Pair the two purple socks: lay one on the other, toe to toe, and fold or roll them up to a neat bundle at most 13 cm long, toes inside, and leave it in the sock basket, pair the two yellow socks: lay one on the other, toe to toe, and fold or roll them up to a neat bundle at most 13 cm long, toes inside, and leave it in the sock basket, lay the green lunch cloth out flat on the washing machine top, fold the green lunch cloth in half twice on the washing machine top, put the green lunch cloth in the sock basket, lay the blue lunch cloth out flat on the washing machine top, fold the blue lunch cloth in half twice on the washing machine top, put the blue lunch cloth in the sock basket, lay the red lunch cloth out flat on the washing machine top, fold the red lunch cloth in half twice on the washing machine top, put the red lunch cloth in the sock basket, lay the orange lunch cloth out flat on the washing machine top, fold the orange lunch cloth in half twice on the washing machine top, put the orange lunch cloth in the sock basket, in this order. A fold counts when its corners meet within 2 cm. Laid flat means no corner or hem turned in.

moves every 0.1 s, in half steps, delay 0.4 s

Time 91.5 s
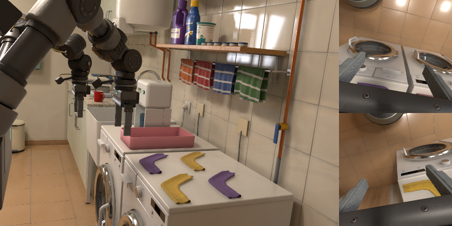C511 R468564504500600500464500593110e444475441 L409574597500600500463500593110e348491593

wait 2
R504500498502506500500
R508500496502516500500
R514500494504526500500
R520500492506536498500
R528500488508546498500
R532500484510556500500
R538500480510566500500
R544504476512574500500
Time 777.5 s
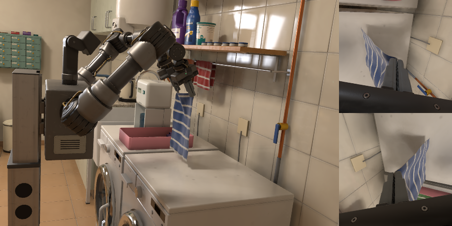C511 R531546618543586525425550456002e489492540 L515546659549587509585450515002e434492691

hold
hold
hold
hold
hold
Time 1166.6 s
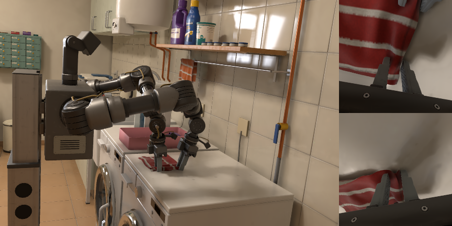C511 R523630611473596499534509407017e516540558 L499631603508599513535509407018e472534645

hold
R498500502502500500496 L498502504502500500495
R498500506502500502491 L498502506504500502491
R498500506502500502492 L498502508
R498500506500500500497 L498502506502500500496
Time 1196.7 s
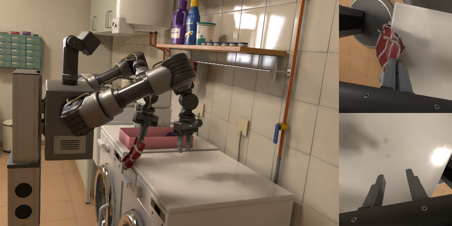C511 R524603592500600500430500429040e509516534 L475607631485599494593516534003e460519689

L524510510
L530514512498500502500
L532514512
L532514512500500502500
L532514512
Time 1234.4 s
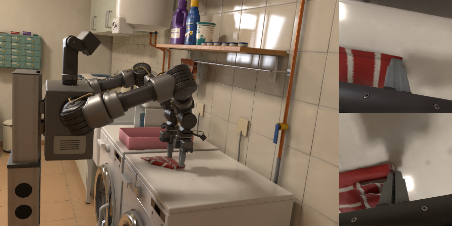C511 R524626608497600507531507405002e513527549 L512631652500600500595500531000e468533686

R502498492500500498518
R502498494
R502498494500500500505
R502494496498502500500
R502492498498504500500
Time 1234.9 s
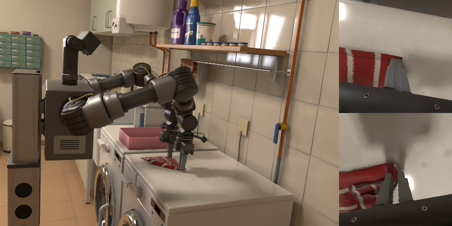C511 R525627606497600507531507405013e514527547 L512631652500600500595500531000e468533686

R500492500498504500500
hold
hold
hold
R500492500498506500503 L500498502500500500510
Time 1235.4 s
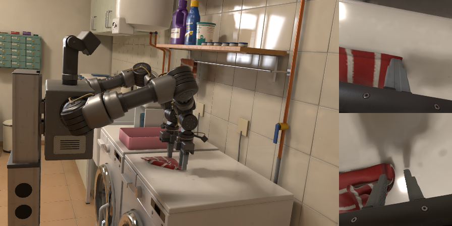C511 R526626604498600506529506405032e513526547 L512631652500600500595500531000e468533686

R500486500494512498505 L500496502
R502480500494518498500 L500492502
R500482500494520498503 L498488500500500500507
R502484500494522498500 L498486500
R502488498496522498500 L498486498500500500505
R502492500498522500500 L498488500
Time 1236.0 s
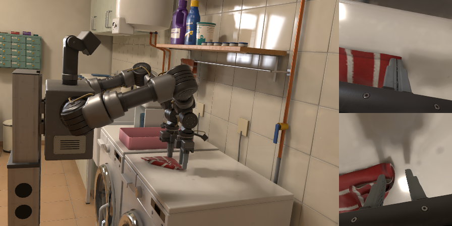C511 R526624604499600504525504403037e513525548 L512630652500600500595500531008e467532686

R500496500500522500500 L500492500500500500503
R500498502500526500500 L500494500
R500498502500530500500 L500496500
R502498504500532500500 L498496500
R500498504500534500500e500502504 L498496500500500500504
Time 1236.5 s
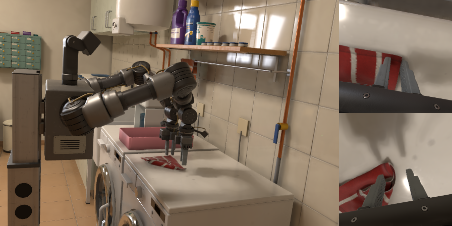C511 R526621604500600500505500400040e512524549 L511627652500600500595500531023e466530687

R500498504500536500500
R500498504500538500500 L500498500500500500503
R500500504500540500500 L500498498
R500500504500540500503 L500498498
R500498504500540500500 L500498500
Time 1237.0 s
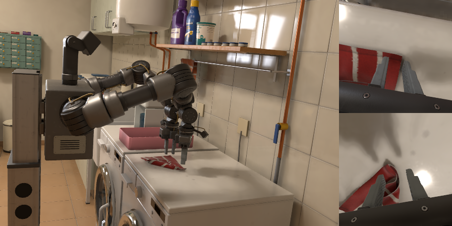C511 R526620605501600500477500403040e512525550 L511626652500600500595500531027e466530687

R500498504500540500500 L500498500500500500505
R498500504500540500500 L500498500
R498500506500538500500 L498498500
R500498506500538500500e500500504 L498498500
R500498504500536500500 L498498500500500500504
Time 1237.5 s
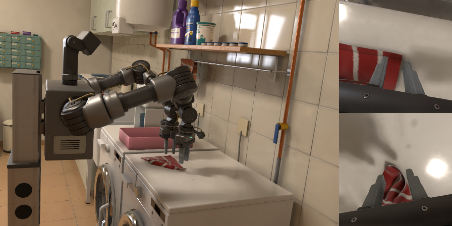C511 R526620606501600500445500416043e513527550 L511626652500600500595500531035e466529687

R498498504500534500500
R498500504500530500500 L500498498500500500503
R500500504500528500500
R500500504500524500503
R500500502500520500500
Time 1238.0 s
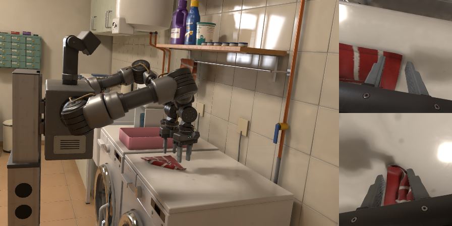C511 R526620607501600500421500439043e514528551 L511625652500600500595500531039e466529687

R500500502500516500500 L498500500500500500504
R500498502500512500500
R500498502500508500500 L500500500
hold
R498500500
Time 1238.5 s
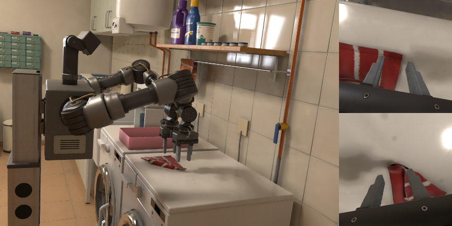C511 R526620608501600500410500457046e514530551 L511625652500600500595500531042e466529686

hold
hold
hold
R500504504500502502500
R502510508500502504500 L500504502500498502500
R502518514498504506500 L500508504498496504500
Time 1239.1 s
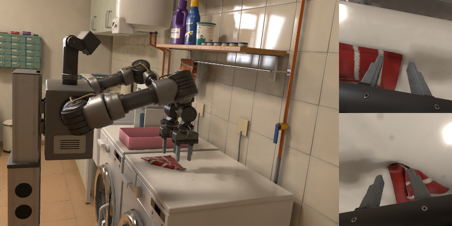C511 R526619608500600500407500462046e514530551 L511625652500600500595500531046e466529687

R502524518496504506497 L498510504498496506500
R500526516498504506500 L498512504498496506500
R500524512498502504500 L500512502
R500522504 L500512500500498502500
R500522502 L498512498
R500520500 L498512500
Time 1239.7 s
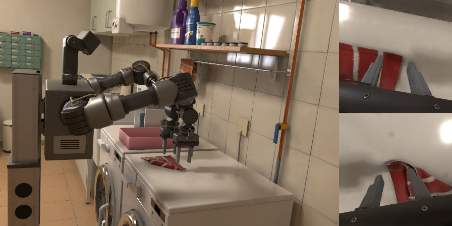C511 R527623611496600498406496465043e515534556 L511627652497600499594504533046e467531686

R500518500 L500512502
R500514500 L500510502
R500510500500500500496 L500506500500500500496
R498506500500500502500 L498502498
R496502500500500502492 L496502498500500502491
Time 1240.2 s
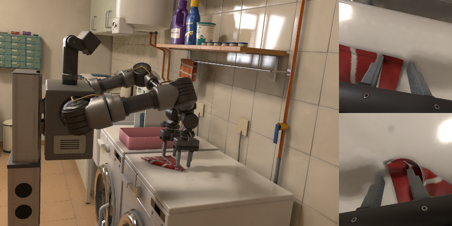C511 R527629612495600498406494465043e515537558 L511629652495600498594505535046e468533686

R494500498 L494502498
R494500498500500502495 L494502498498500502496
R496500498 L494502498
R496500498500500502494 L494502498500500502493
R494500498498500502500 L492502498500500502500
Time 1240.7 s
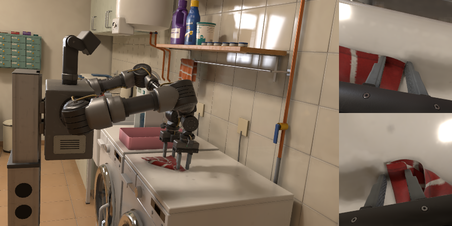C511 R526631612494600498406493466035e516539558 L510631652495600498594506535037e468534686

R494500498498500504496 L494500498500500502496
L494500498498500504500
R496502498498500504496 L494502498498500504495
R494502498498500504500 L494502498498500504500
R494500498500500504495 L494502496498500504495
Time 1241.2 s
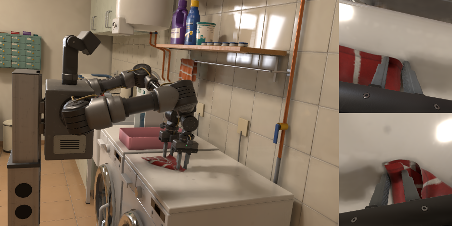C511 R525631612492600497406492466021e516539558 L509631652493600498594507535022e468534687

R494500498500500502500 L494502496498500504500
R494502498500500500497 L494502498500500504495
R494502498e498494500 L494502498
R496502498500500500497 L494504498500500502497
R496502498 L494504498
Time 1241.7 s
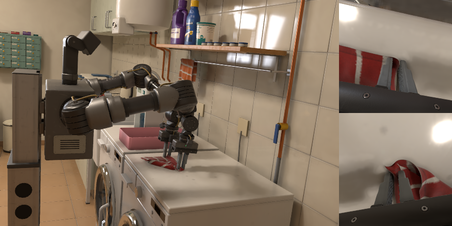C511 R524631612489599496407488466012e516539558 L508631651490599496593511535014e468534687

R496504498 L494506500
R496502498 L494506500e498496502
R496502498 L494506500
R496504498
hold
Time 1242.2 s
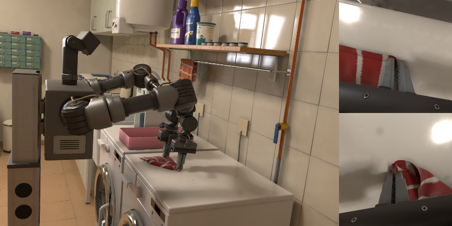C511 R522631611489599496407488466003e515539558 L506630650488599496593512535007e468534686

hold
hold
hold
R500498500500500498500 L498500500502500498500
R500492500502500496500 L498494500502500494500
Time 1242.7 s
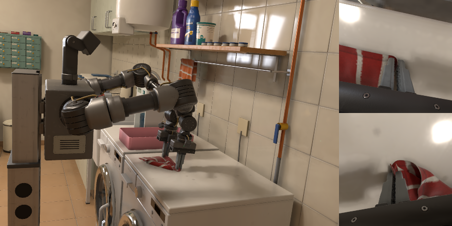C511 R521631611489599496407488466003e516538558 L506630650488599496593513534007e468534687

R500480498504500492500 L500484500502500492500
R498470498504500490500 L500474502504500490490
R496464496504500490500 L498466500504500490500
R494460498504500490500 L498462498504500488500
R494458496502500492500 L498460498504500490500
R492460496502500494500 L496460498
R490462496 L494462498502500498500
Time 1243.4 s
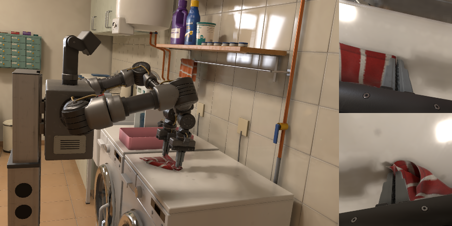C511 R521627610494600498406494466003e515534554 L505627650494600498594506535003e466529688

R488464496500500498500 L490464498
R488464496e488468494 L488464496e484470498
R484464494e482460494 L486462494
R482462492e478452492 L482462494
R480462492e480458490 L480462492
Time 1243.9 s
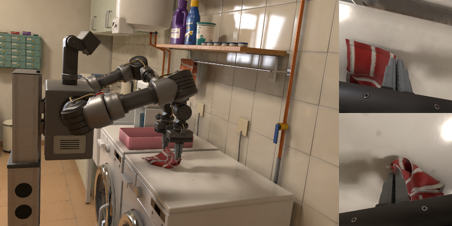C511 R519616610500600500406500466003e513528551 L504617650500600500594500535003e462522689

R480462494 L478462492
R480462494 L478462492
R480462492 L480462492
R480464490 L478464492
R478464490 L478464492
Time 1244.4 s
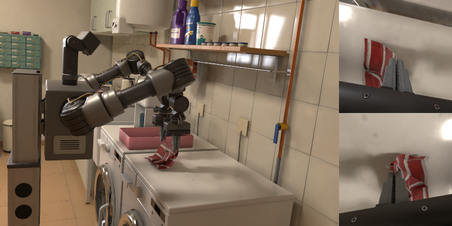C511 R515607608501600500406501465003e509518549 L500608648500600500594500535003e458515689

R476462492 L476464492
R472460490 L472460490
R470458490e474460486 L470458490
R470460488e468452486 L470458488
R470460488e470458486 L470460488
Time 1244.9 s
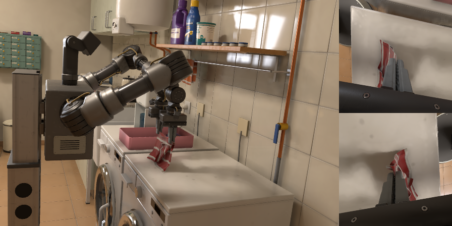C511 R510598606501600500406501466003e506512545 L495598646500600500594500535003e453509690

R472464490e478472484 L472464490
R478470492e484480486 L478472492
R484478494 L484480494
R490486496 L490486496
R494494498 L494492498
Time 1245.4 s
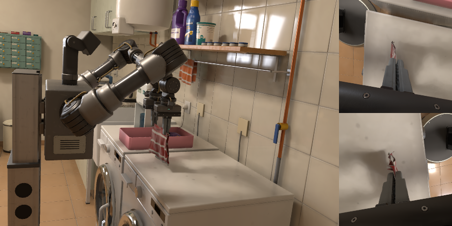C511 R502588603501600500406501465003e499502542 L487588643500600500594500535003e447503690

hold
hold
hold
hold
hold
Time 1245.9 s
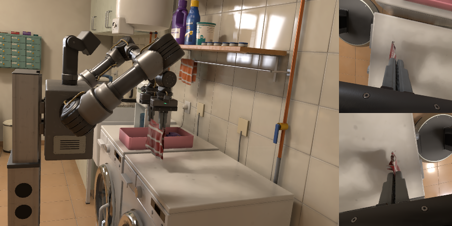C511 R499583602500600500406500466003e498500540 L484584642500600500594500535003e445500690

hold
hold
hold
hold
hold
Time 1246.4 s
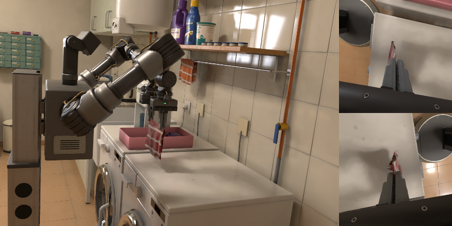C511 R499583602500600500406500466003e498500540 L484584642500600500594500535003e445500690

hold
hold
hold
hold
hold
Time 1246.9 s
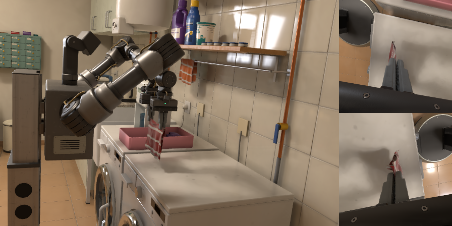C511 R499584602500600500406500465003e498500540 L484584642500600500594500535003e445501690

hold
hold
hold
hold
hold
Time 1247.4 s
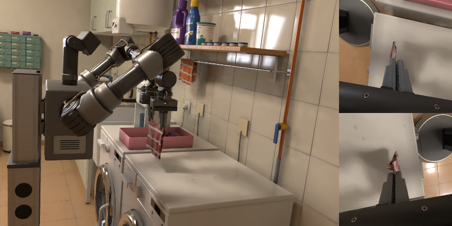C511 R499584602500600500406500465003e498500540 L484584642500600500594500535003e445501690

hold
hold
hold
hold
hold
